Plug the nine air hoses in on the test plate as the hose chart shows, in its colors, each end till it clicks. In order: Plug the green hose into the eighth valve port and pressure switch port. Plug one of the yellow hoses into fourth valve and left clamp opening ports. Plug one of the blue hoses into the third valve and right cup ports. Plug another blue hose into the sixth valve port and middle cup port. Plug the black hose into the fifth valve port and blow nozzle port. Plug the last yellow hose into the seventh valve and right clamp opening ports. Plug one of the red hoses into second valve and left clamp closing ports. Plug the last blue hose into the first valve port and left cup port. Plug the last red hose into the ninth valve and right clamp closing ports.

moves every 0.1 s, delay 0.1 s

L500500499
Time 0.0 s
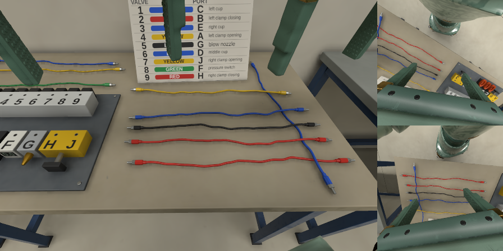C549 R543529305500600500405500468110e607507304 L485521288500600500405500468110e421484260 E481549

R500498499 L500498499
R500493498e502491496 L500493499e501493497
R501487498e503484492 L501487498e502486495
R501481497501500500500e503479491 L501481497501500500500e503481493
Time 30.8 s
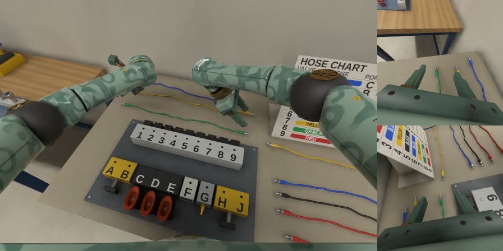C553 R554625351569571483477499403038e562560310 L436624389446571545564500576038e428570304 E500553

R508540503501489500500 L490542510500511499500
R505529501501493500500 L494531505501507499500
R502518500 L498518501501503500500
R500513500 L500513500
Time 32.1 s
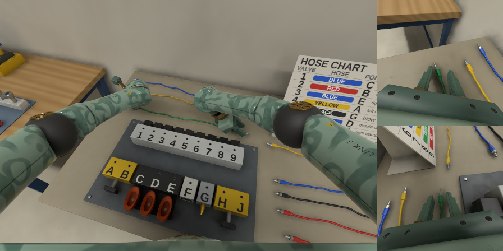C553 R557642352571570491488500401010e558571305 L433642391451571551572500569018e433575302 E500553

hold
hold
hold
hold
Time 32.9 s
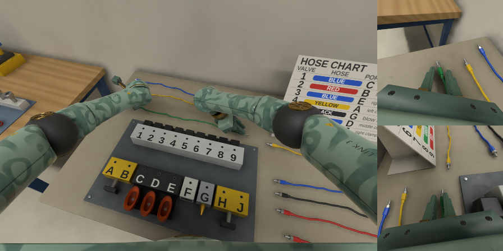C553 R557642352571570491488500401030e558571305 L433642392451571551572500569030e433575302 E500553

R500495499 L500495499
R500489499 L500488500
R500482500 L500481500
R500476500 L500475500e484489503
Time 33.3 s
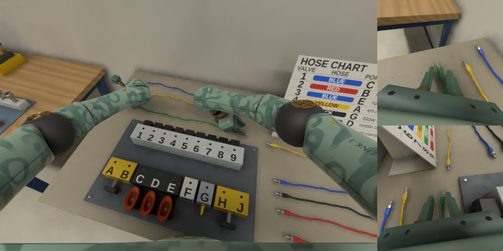C553 R557638352570570491488500401030e561569306 L433637391451571551572500569030e430574302 E500553

R500478500 L500478499
R501489499 L500490499
hold
hold
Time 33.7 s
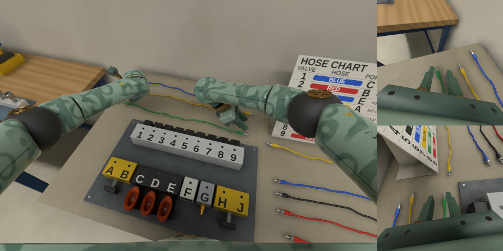C553 R557632352570570491488500401030e564565308 L433631391451571551572500569030e426571303 E500553

hold
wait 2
L499499499
hold
L500499499
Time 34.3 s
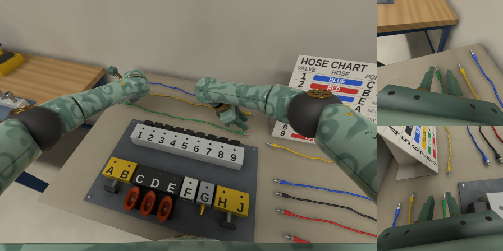C553 R557632352571570491488500401030e564565308 L433631391451571551572500569030e426571303 E500553

hold
hold
R499508499 L499511504500500500506
R498517499 L497523508
R498521499 L498521506
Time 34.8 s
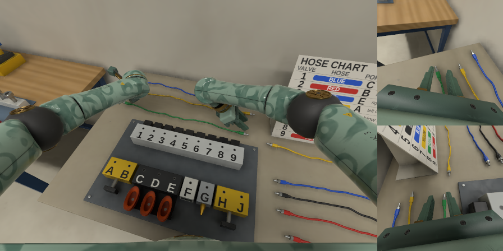C553 R556635352571570491487500401030e562568307 L433635393451571551572500569036e431572304 E500553

R499520498 L500514502
R499516498 L501512500
R500512499 L500511499
R500508500 L500508499
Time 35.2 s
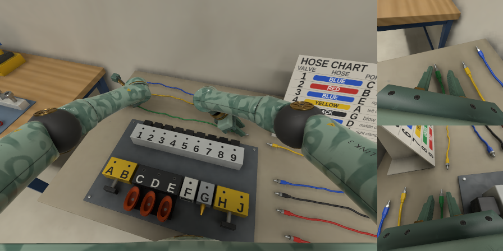C553 R556643351571570491487500401030e557572305 L432642394451571551572500569036e437574303 E500553

R500505500 L500504499
L501501499
hold
R500499500500500501470 L500500500500500500464
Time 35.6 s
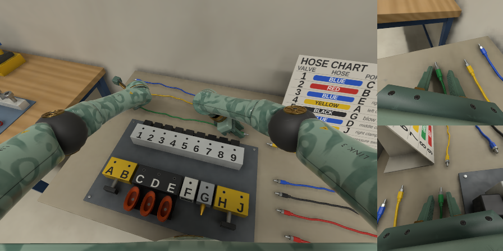C553 R556645351571570491487500401030e556573304 L433644393451571551572500569036e438575303 E500553

hold
R500500499500500500500
hold
hold
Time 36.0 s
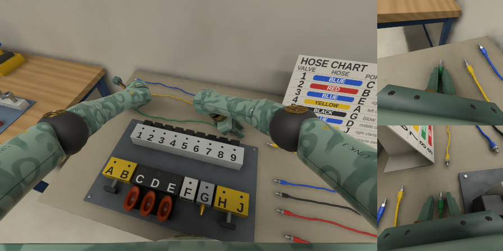C553 R556645351570571491487500401025e556573304 L432644394451571551572500569011e439575303 E500553

hold
hold
hold
R500499500500500500514
R500499500500500500509
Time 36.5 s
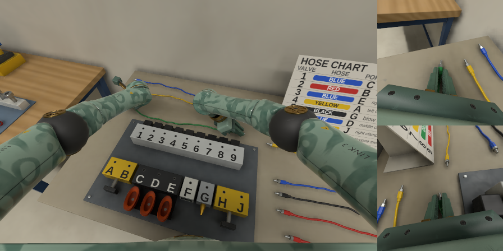C553 R556645351570571491487500401020e556573304 L432644394451571551572500569011e439575303 E500553

hold
hold
R497499500
R492499500
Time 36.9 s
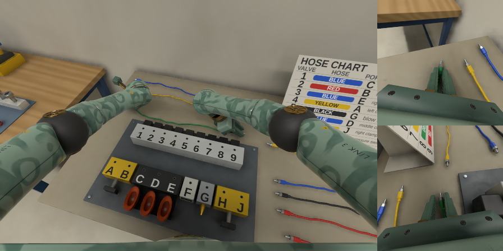C553 R556645351570571491487500401020e555572304 L432644394451571551572500569011e439575303 E500553

R491499500
R493500501
R496500501
R498500500
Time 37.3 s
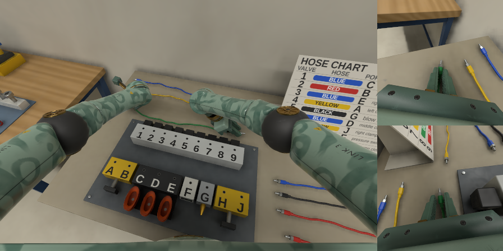C553 R552645352570571491487500401020e551573303 L432644394451571551572500569011e439575303 E500553

hold
hold
R501500499500500500480
hold
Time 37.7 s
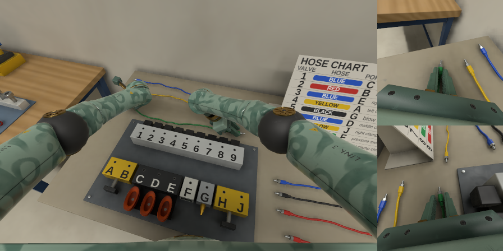C553 R552645352570571491487500401020e551573303 L432644394451571551572500569011e439575303 E500553

hold
hold
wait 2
R500485500500499501500 L500485499500500499500
R501472501501499502500 L501472498499501497500
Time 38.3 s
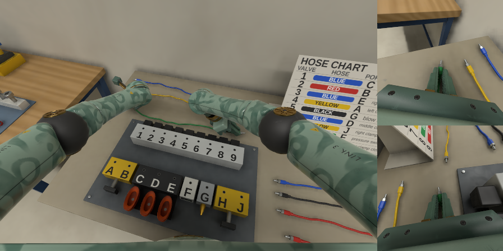C553 R552644351570571491488499401011e554572304 L433643393451571551572500569011e435574303 E500553

R502468503503497507500e540479513 L502468494498502492500
R502472504504495511500e543478510 L503472489497503486500
R502483505504494514500 L503481485497504483500
R501495506504494515500 L505491482496504482500
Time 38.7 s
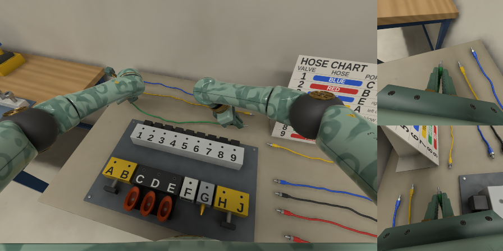C553 R553632353561579499494503400011e572564308 L434631390464579550574491567011e417570301 E500553

R499502505504493516500 L507498478495504482500
R499504503504492516500 L509500475494503482500
R498503501503492517500 L511499471493502482500
R497501498502493517500 L513497467492501482500e474496485
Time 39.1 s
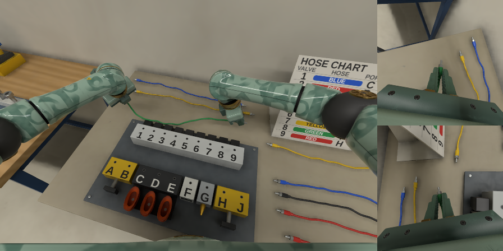C553 R552633355541591509504509400011e586565304 L437630381488588546573476564011e404571294 E500553

R496500495502493517500 L515494463491500483500
R495498492501493518500 L517492458490499483500
R494496490499493518500 L520491455489498484500
R493494488498492517500 L523490454488497484500
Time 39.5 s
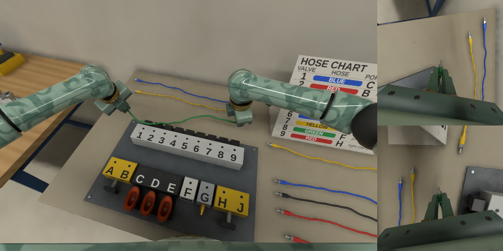C553 R550633353514598514511512401011e599566298 L443628364511593534565467569011e393569287 E500553

R492492486498492516500 L526490454487496485500
R492489484497493516500 L529490455487496485500
R491487483496493516500 L533490456487496485500
R490486483495493516500 L536490456487495486500
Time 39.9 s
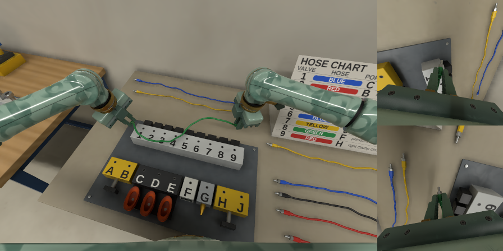C553 R546628346486598510521513403011e608566292 L457623342532593517552467579011e388568282 E500553

R489485482494493515500 L538490456487495487500
R489484482493493515500 L539490458486495487500
R489483482492493515500 L540490459486494487500
R488482483492493515500 L541490461486493488500
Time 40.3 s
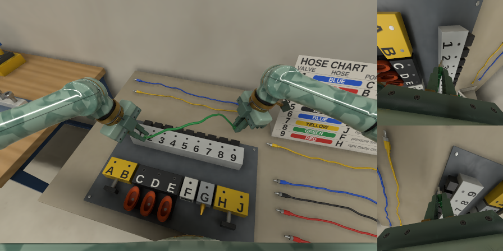C553 R541621338463593498529509405011e613566288 L473619324549587503539475589011e388570280 E500553

R487483484491493515500 L542489461486493489500
R487484485491493515500 L543489461486493489500
R487488486491494515500 L542493463486493489500
R488493487491495514500 L540499467487493490500
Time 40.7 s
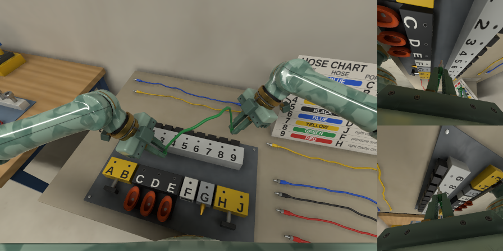C553 R536614332447583484536505407011e614567287 L489615310561579493527487595011e393575281 E500553

R489504488492495512500 L534509472490494492500
R492514492494496509500 L525517479492496494500
R495521495496498505500 L515522487495498496500
R498522498 L507523494498499498500
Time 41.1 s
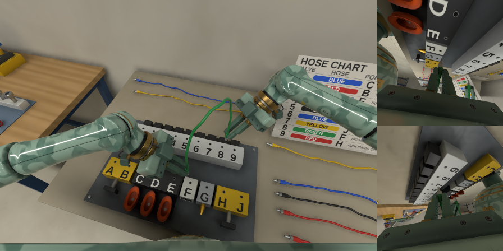C553 R532619328435570471542501409011e611573286 L503622298570570487519500598011e398584279 E500553

R500514499 L502514497
hold
R500499499500500500500 L499500500
hold
